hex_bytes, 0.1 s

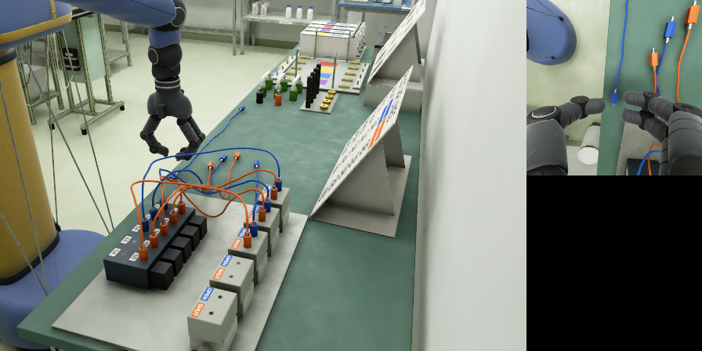R -219 559 1083, 0 100 -1, 97 0 -25, 25, tips 0 -24 158, 15 23 159, -15 23 160. Camera 622, 1 49 87, 100 -2 0

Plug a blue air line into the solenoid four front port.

8017F88248008007FFD61800800800800800800800800800
